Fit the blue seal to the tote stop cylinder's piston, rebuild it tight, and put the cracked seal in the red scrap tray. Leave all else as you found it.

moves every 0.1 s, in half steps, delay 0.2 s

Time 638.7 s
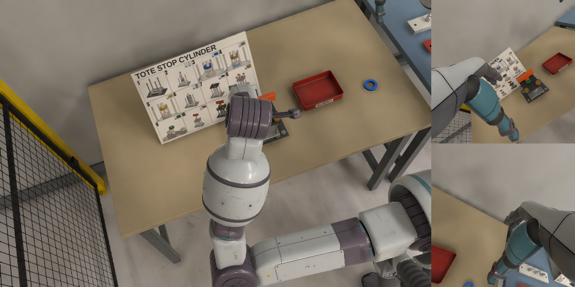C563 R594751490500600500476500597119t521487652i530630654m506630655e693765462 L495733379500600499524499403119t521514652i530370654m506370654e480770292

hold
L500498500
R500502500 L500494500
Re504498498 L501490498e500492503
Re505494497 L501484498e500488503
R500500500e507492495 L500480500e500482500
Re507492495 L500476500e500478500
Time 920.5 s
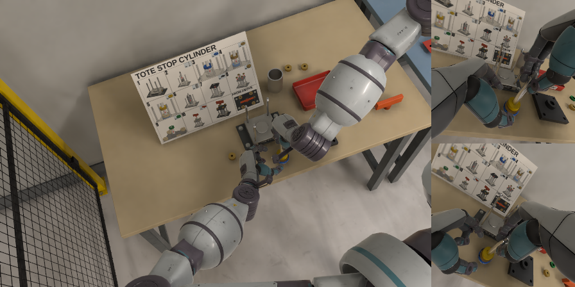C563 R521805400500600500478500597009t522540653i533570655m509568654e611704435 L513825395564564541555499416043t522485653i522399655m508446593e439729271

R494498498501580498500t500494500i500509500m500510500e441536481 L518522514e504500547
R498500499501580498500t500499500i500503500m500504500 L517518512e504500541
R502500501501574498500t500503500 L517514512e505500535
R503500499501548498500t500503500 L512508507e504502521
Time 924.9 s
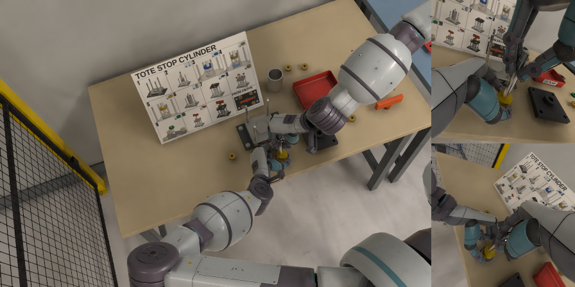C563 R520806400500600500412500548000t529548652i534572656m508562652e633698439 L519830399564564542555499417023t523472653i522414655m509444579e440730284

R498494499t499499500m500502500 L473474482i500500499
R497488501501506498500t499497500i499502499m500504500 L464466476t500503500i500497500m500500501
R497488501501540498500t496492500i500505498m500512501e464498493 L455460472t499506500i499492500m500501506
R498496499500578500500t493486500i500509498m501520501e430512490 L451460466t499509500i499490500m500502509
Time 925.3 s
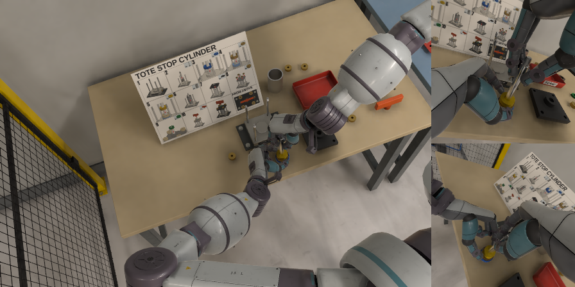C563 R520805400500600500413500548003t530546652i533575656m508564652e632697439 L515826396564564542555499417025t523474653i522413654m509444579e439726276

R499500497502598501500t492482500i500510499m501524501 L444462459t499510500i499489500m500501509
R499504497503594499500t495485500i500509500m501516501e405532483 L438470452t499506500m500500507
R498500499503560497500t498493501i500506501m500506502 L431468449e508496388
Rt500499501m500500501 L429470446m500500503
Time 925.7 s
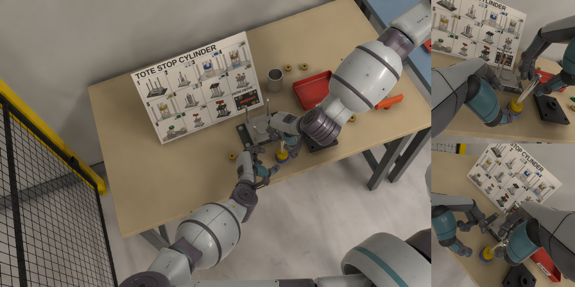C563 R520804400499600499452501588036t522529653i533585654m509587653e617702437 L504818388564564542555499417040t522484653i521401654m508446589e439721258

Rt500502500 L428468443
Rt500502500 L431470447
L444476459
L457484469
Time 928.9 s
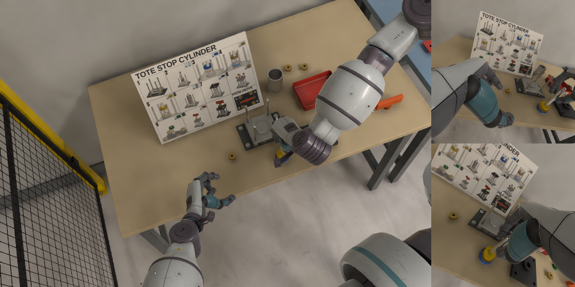C563 R521809400497600508468492594015t521539653i533574655m509575654e611706435 L470804361564564542555499417042t521485653i521399654m508446593e449713218

Ri500494500m500495500
Ri500494500m500495500
Ri500499499m500495500
Rt500501500i500497499m500500499
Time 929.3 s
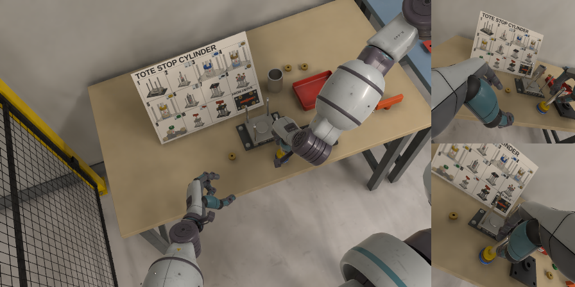C563 R521809400497600508468492594010t521539653i534569655m509570654e611706435 L470804361564564542555499417042t521485653i521399654m508446593e449713218

Rt501506499i499496499m500499499
Rt501510498i499494498m500497498
R500498500t501511497i498494497m499496498
R500490500t501511497i499493497m499495498e497488497
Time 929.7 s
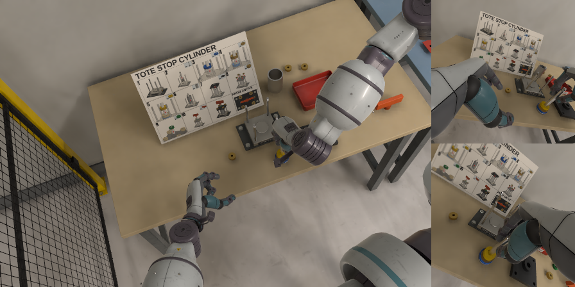C563 R521809400497600508468492594007t521540653i534567655m509568654e611706435 L470804361564564542555499417042t521485653i521399654m508446593e449713218

R500480500
R500466500t501511497i498492498m500495498
R500458500t501513497m500494498
R500444500t502515496i498492497m500494497e510462496
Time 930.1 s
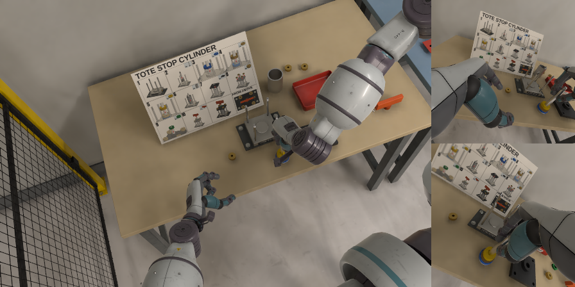C563 R521807400497600508468492594004t521541653i534565654m508567654e611704435 L470804361564564542555499417042t521485653i521399654m508446593e449714218

R500438500i498492497e514460497
R500456500e509472495
hold
hold
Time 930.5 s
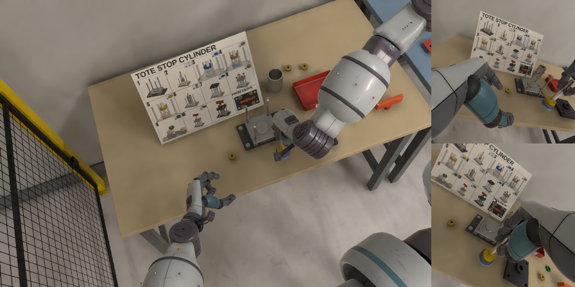C563 R521795400497600508468492594004t521541653i534565655m509567654e614697435 L470804361564564542555499417042t521485653i521399654m508446593e449714218

hold
R500496500
hold
hold
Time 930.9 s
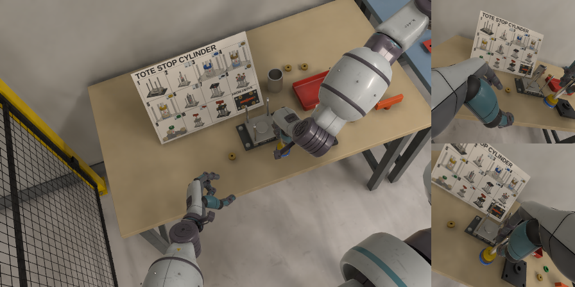C563 R520795401497600508468492594004t521541653i534565655m509567654e614697435 L470804361564564542555499417042t521485653i521399654m508446593e449713218

R501496498
hold
hold
hold
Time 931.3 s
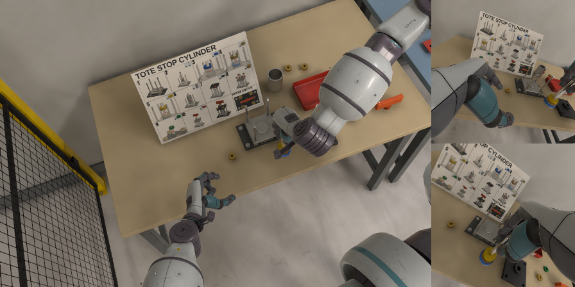C563 R521795400497600508468492594004t521541653i534565655m509567654e614697435 L470804361564564542555499417042t521485653i521399654m508446593e449713218

R476496520
R452496541499502502500e488504497
R449496554e496504500
R458496558499500502500e504502502
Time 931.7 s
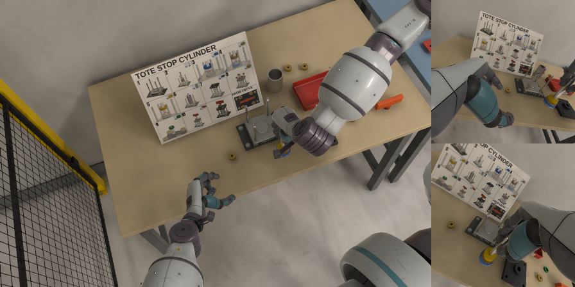C563 R517795403497600508468492594004t521541653i534565655m509567654e613697434 L471804361564564542555499417042t521485653i521399654m508446593e449713218

R469494563e512498503
R479494565500500504500e517502505
R483496566e519504506
R482500564e515508506
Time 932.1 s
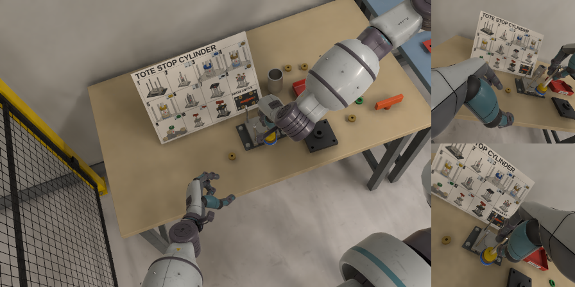C563 R508795418496600507469492595004t521541653i534565655m509567654e614698435 L470804361564564542555499417042t521485653i521399654m508446593e449713218

R483506551e509508504
R490516533499500502500e505514504
R496510516e503510503
Re502504501
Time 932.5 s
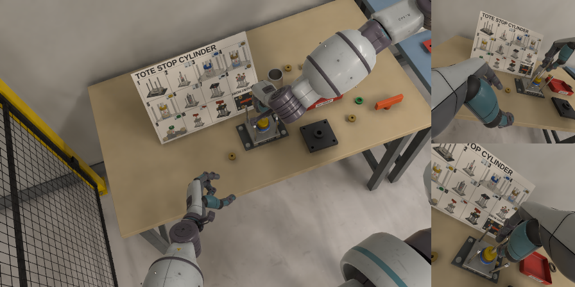C563 R505796428496600507469492595004t521541653i534565655m509567654e616700436 L470804361564564542555499417042t521485653i521399654m508446593e449713218

hold
hold
hold
hold
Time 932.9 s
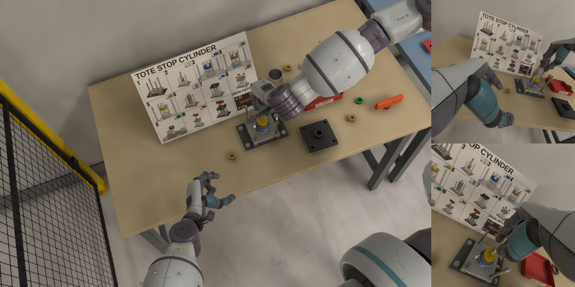C563 R504797429495600506469492595004t521541653i534565655m509567654e616700436 L471804361564564542555499417042t521485653i521399654m508446593e449713218

R499496502
R500498500
Rt504515496i498491497m499494498
hold
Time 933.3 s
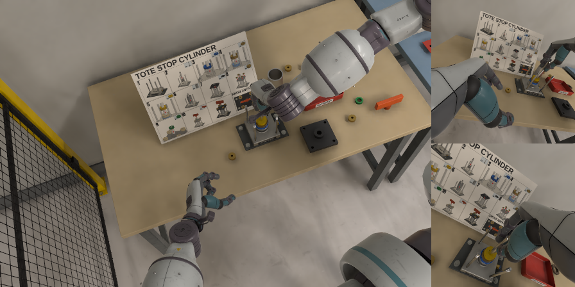C563 R504797429495600506469492595004t521541653i534565655m509567654e616701436 L470804361564564542555499417042t521485653i521399654m508446593e449713218

R498496499
hold
R500500500
R501506498499500502500
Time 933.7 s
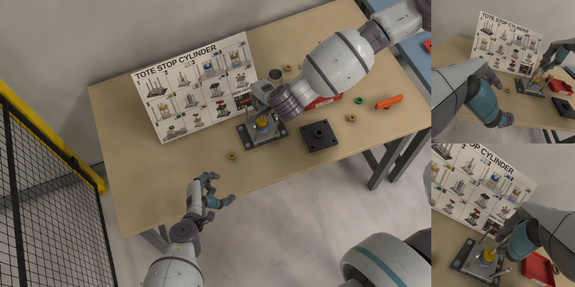C563 R504797429495600506469492595003t521542653i535565655m508566654e616701436 L470804361564564542555499417042t521485653i521399654m508446593e449713218

R501510498
R501508498
R498504499
hold
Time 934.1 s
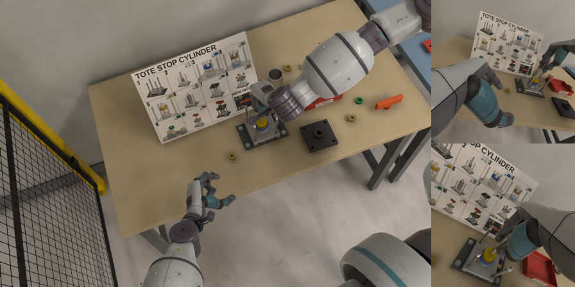C563 R504800429494600506469493595003t522542653i535565655m508566654e616702436 L470804361564564542555499417042t521485653i521399654m508446593e449713218

hold
hold
R502502501t502510497i497493497m500497498
Rt501504499i499498499m500499499
Rt500499500i500501500m500501500
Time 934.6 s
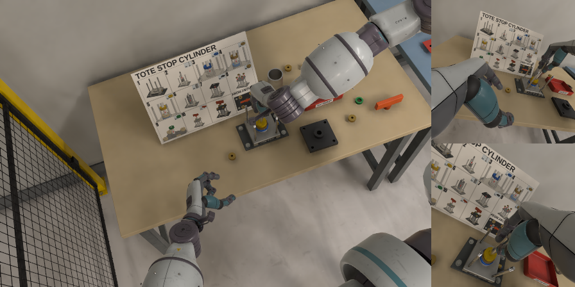C563 R504800429494600506469492595003t522542653i535565655m508566654e615703436 L470804361564564542555499417042t521485653i521399654m508446593e449713218

hold
Rt500499500i500501500m500501500
Rm500502500
Rt500498500i500503500m500504501
Rt500494499i500509499m500510500
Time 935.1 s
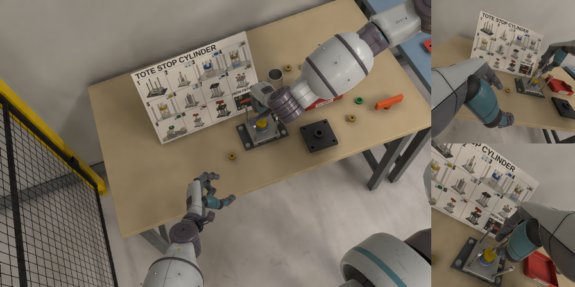C563 R504800429494600506469492595007t521539653i535567655m508567654e615703436 L470804361564564542555499417042t521485653i521399654m508446593e449713218

Rt500490499i500517500m500512500
Rt500489500i499515500m500513500
Rt500494501
Rt500499500i499502499
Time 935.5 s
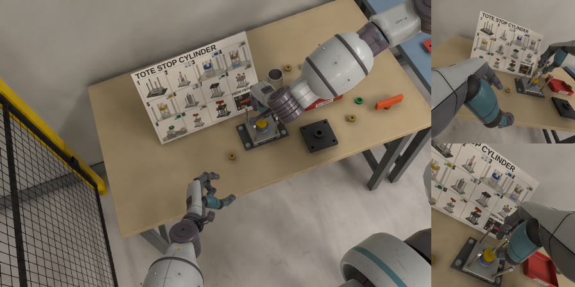C563 R504800429494600506469492595026t521532653i535580655m508578654e616703436 L470804361564564542555499417042t521485653i521399654m508446593e449713218

Rt500503500
Rt500503500
Rt500503500
hold
hold
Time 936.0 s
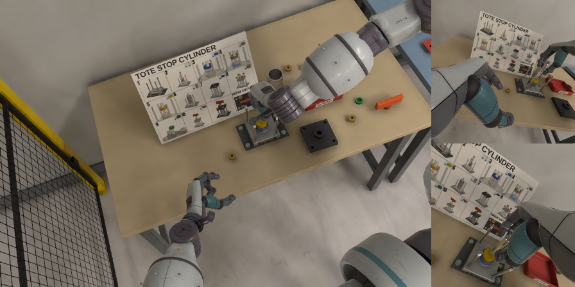C563 R504800429494600506469492595032t521531653i533584654m509584654e616703436 L470804361564564542555499417042t521485653i521399654m508446593e449713218

R500480500t500496500i500505500m501504500
R500460500t500492500i500508500m501508500e507474499
R500448500t500490500i500510500m500510500e509464495
R501452498t500489500i500511500m500511500e508470497
R498448499t500489500i500511500m500511500e509468495
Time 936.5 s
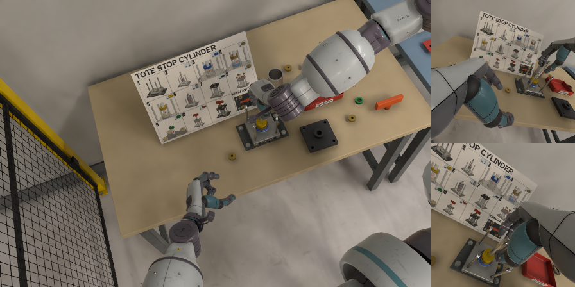C563 R504795429494600506469492595044t521526653i533590654m509590654e617699436 L470804361564564542555499417042t521485653i521399654m508446593e449714218

R503460503t500489500i500511500m500511500e512476498
R508462527t500490500i500509500m500509500e523478501
R517482553499498497500e534492506
R525502578e545506511
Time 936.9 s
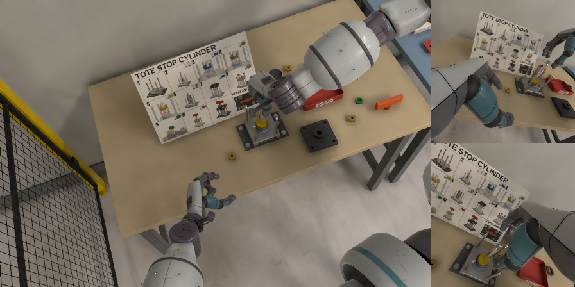C563 R504784430494600506469492595071t521512653i533604654m509604654e620693435 L470804361564564542555499417042t521485653i521399654m508446593e449713218

R531518596498500499500e547516513
R534530599496500498500e547522513
R531536596e537528511
R529544591499500497500e528530510
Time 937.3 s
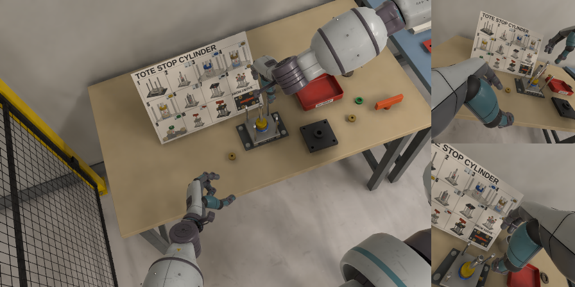C563 R511787450496600504468495595079t521508653i533608654m509608654e629695438 L470804361564564542555499417042t521485653i521399654m508446593e449714218

R529550586e527532509
R526560581498500499500e516540509
R525570574498500499500e512540507
R518576555
